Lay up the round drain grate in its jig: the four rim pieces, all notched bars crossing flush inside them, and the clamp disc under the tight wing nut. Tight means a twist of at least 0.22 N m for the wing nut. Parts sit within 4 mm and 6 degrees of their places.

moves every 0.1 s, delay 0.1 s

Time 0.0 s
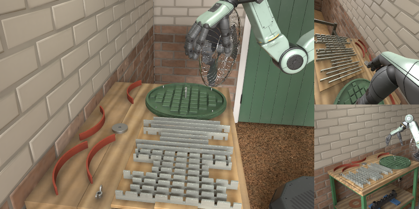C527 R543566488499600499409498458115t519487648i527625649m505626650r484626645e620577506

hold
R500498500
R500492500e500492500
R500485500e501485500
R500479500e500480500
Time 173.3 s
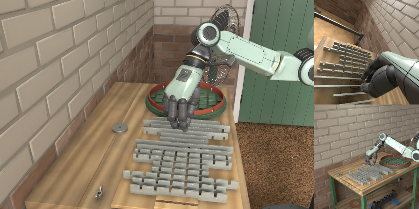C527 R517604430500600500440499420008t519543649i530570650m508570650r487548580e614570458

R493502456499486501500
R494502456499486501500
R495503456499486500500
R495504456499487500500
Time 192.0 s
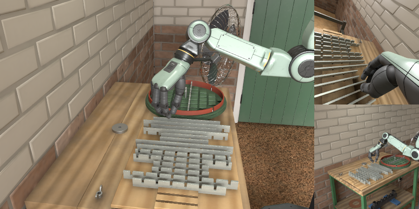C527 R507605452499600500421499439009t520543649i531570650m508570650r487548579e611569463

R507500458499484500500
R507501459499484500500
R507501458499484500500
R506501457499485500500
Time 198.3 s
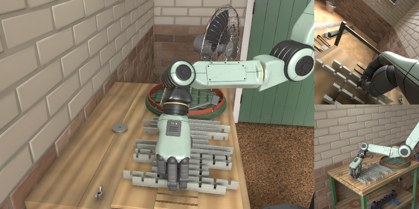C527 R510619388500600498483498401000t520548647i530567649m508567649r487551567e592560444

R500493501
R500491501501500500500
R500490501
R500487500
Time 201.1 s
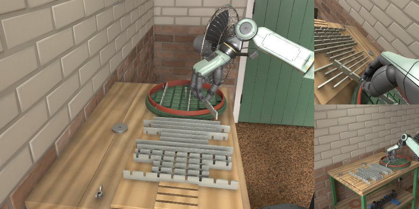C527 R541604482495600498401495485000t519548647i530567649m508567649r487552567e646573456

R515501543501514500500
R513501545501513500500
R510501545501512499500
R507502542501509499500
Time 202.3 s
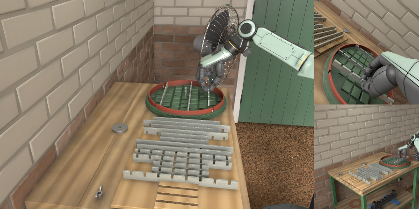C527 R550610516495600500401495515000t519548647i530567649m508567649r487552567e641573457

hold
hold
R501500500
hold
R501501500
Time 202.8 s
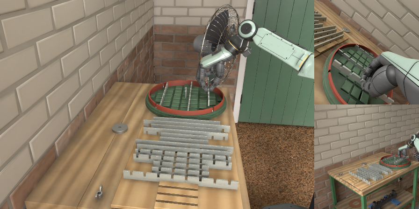C527 R550610516495600501401495515000t519548647i530567649m508567649r487552567e642573457

R500502500500500501500
R500502500
R500501500500500502500
R501501501
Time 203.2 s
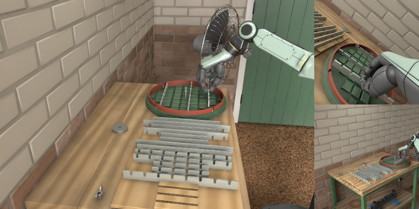C527 R550611516494600501401494515000t519548647i530567649m508567649r487552567e642573456

R501501501
R501501501500501501500
R500501500
hold
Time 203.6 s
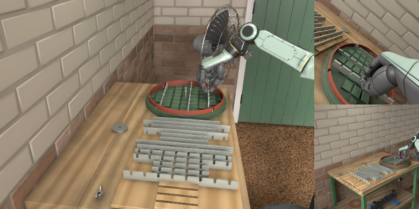C527 R550612517492600501402492516000t519548647i530567649m508567649r487552567e643573455

hold
hold
R500499501
hold
R500500500
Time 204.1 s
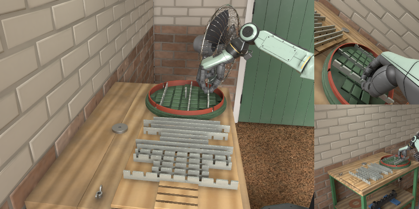C527 R550612517492600501402492516000t519548647i530567649m508567649r487552567e643573455

hold
R499499499
hold
hold
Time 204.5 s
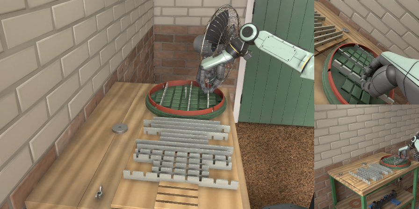C527 R550613517492600501402492516000t519548647i530567649m508567649r487552567e643573455

hold
hold
hold
R500500499
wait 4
R500500500
R500501501
R501501501
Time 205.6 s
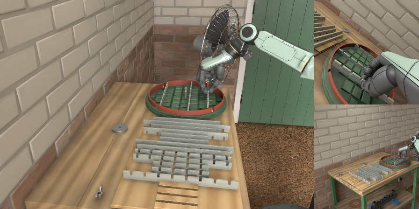C527 R550613516492600501402492516000t519548647i530567649m508567649r487552567e643573455

R501502500
R500504500
R500504500
R500502500
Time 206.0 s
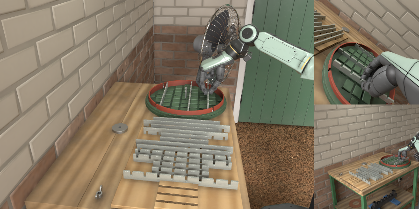C527 R550614517492600501402492516000t519548647i530567649m508567649r487552567e643573455

R501502500
hold
R500500501
R500500501
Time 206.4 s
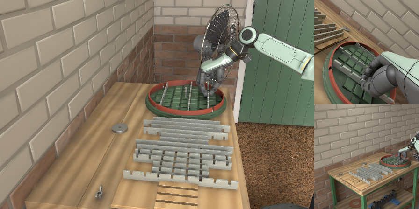C527 R550615517492600501402492516000t519548647i530567649m508567649r487552567e643573455

R500501500
hold
hold
hold
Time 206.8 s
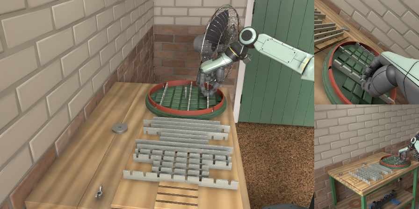C527 R550616517492600501402492516000t519548647i530567649m508567649r487552567e643573455

Rt501516494m500491496
R500501499500499500500
R500502499
R500502499
R500502499
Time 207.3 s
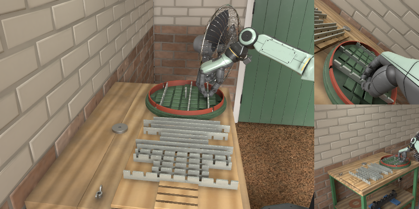C527 R550617517492600501401492515000t519548647i530567649m508567649r487552567e643573455

R500503499
R500502500
R500502501
R500502500
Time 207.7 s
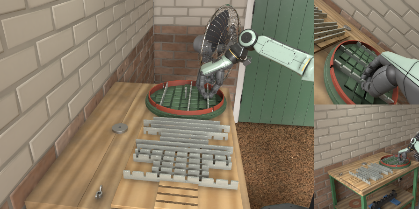C527 R550618516492600501401492515000t519548647i530567649m508567649r487552567e643573455

hold
R499501499
hold
R500501500
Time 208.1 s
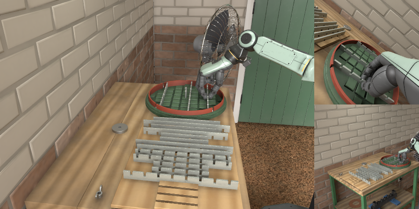C527 R549619516492600501401492515000t519548647i530566649m508567649r487552567e643573455

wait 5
R500501501
hold
hold
hold
R500501501
hold
hold
hold
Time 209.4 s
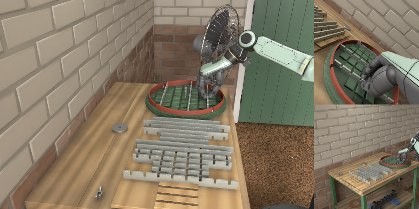C527 R550619516492600501401492515000t519548647i530566649m508567649r487552567e643573455

hold
R500499500
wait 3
R500500500t501510497i499495498m499495498
Rt500502500i500499500m500499500
Rt500499500i500501500m500501500
hold
Rt500500499i500501499m500501499
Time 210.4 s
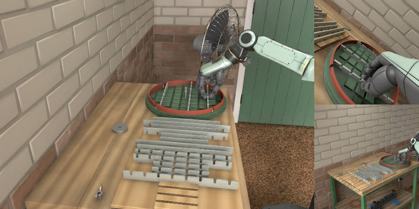C527 R550619516492600501401492515003t519546648i530568649m508568649r487552567e643573455

Rt500499500i500501500m500501500
Rt500499500i500502500m500501500
Ri500501500m500501500
Ri500499500
Ri500499500
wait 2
R500498500
R499495501
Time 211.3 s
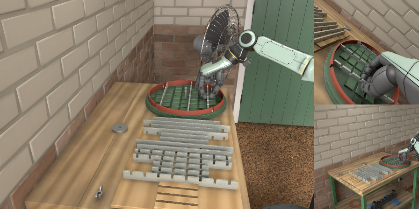C527 R550619516492600501401492515005t519545648i530569649m508569649r487552567e643573455

R500491501
R500487500r500500501
R499485499t500499500m500501500r500499502
R499484498500500499500t500498501i500502501r500498506
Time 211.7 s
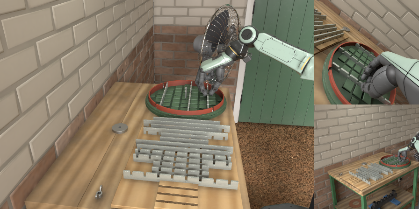C527 R550615517492600501402492515006t519545648i530569649m508570649r487552567e643573455

R499487496500500497500t500497501m500502501r500497508
R498490496i501502501r500498508
R498493497499500498500t500498500r500499505
R500495498r500500503
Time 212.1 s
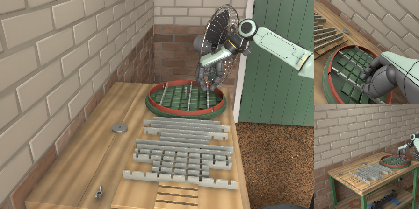C527 R549609515495600501401495515010t519542648i531571650m508571650r487549577e642573456

Ri500501500r500500502
hold
hold
R498499494500498500500
R497498488500495500500i500499500
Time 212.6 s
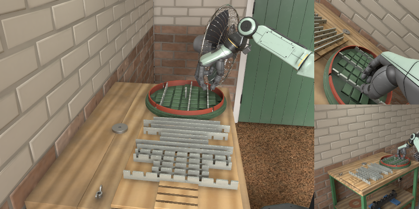C527 R549608515495600500401495515012t519541648i531572650m508572650r487548579e641573457

R495498480500492499500
R492498473500490499500t500501500m500499500
R490496465500487499500t501503499i500498499
R489495460500485499500t500500501i500499500
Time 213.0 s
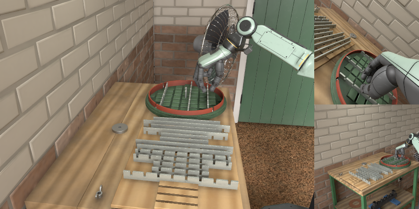C527 R546607506496600500400496504011t519541648i531571650m508571650r487548580e642573457

R488496458500484500500t500501500i500499500m500499500
R487498456499483500500t501504499i499497499m500497499r500500498
R486498456499483499500t500501500i500501500m500499500r500500501
R486497456499484499500i500501500m500501500r500500501
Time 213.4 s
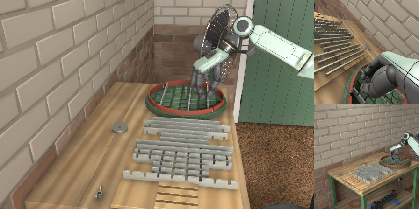C527 R541605488498600500402498480007t520543648i530569650m508570650r487549579e642573457

R485497456499484500500t500498501
R485497455499483500500
R485498456499483500500
R485499457499484500500
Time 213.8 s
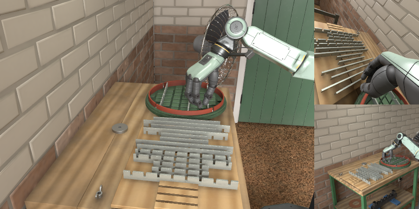C527 R535604468499600500410499456009t520542649i531570650m508570650r487549580e637573459

R485499458498484500500
R483499458498483501500
R481500459499483501500
R480501459499484500500
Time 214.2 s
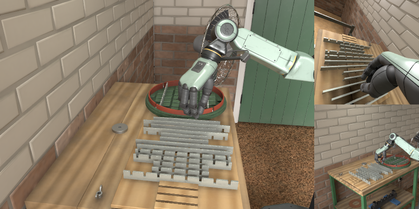C527 R528604450499600499424499435009t520542649i531570650m508570650r487549580e628572460

R480501461499484500500
R480501463499483501500
R479501463499483501500
R479502461499484500500
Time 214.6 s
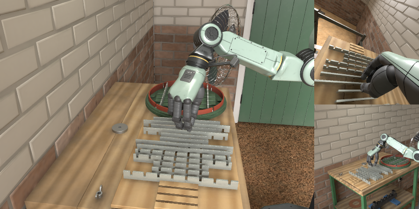C527 R519605432500600499443499418009t520542649i531570650m508570650r487549580e615570459

R480502459499484500500
R481502458499484500500
R485503457499485501500
R489504457499487501500
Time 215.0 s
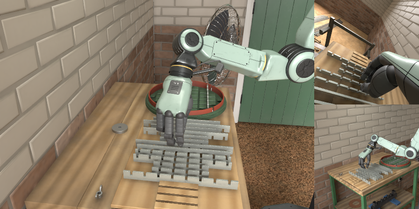C527 R510606414501600499465499406009t520542649i531570650m508570650r487549580e600565454

R492506461499490501500
R494508467499492501500
R496512477499495500500
R498515487499497500500
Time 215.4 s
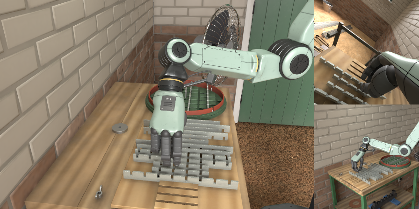C527 R507609397500600499481499402009t520542649i531570650m508570650r487549580e591560447

R499514495
R500510499
R500505500
hold
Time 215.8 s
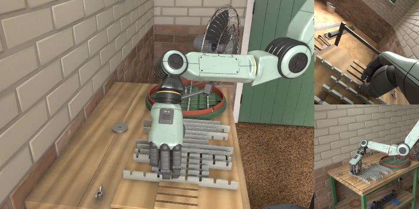C527 R506614393501600498484498401009t520542649i531570650m508570650r487549580e589559446

hold
hold
R500501501
hold
R501502501
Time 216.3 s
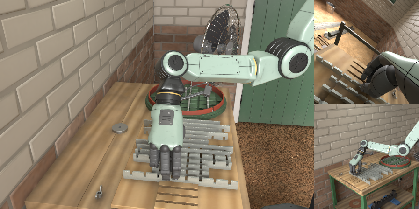C527 R506615393500600498484498401009t520542649i531570650m508570650r487549580e589559446

R501502501
R500503502
R500504502501501501500
R501504501
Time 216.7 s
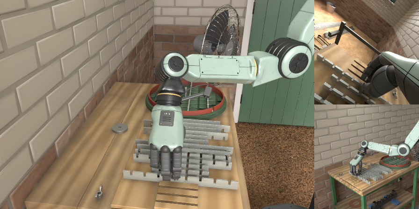C527 R506616394500600498484498401009t520542649i531570650m508570650r487549580e589559446

R501504501500500500500
R500503501
R500504501
R500504501
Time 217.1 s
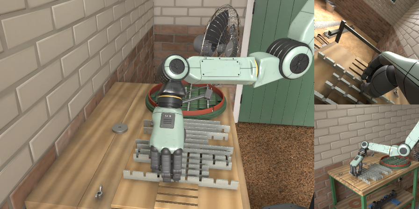C527 R506618395500600499483499401009t520542649i531570650m508570650r487549580e590559446

R500503501
R500502500
hold
R501501500
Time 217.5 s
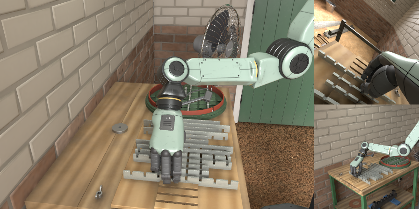C527 R506619395500600499483499401009t520543649i531570650m508570650r487549580e590559446

hold
hold
hold
R499500500t500502500i500498500m500497500
Rt500505499i500499500m500498500r500500499
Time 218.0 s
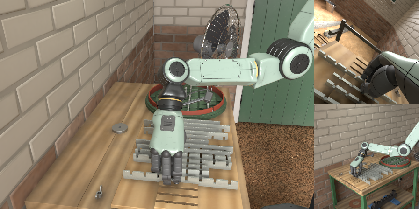C527 R507619395500600499483499401009t520543649i531570650m508570650r487549580e590559446

Rt501512496i499496498m499495498r500500497
Rt501516495i499493498m499493497r500500496
R500500500t502523491i498489496m499489495r500500496
Rt503526489i498487495m499487494r500500497
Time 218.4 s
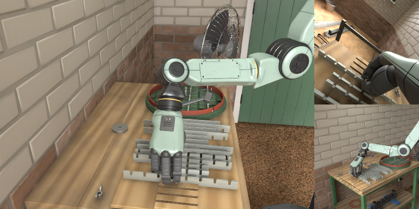C527 R506620395500600499483499401001t520548647i530568649m508568649r487549577e590559446

Ri498487495r500500497
R499500500r500500497
Rr500501497
R500500500r500501497
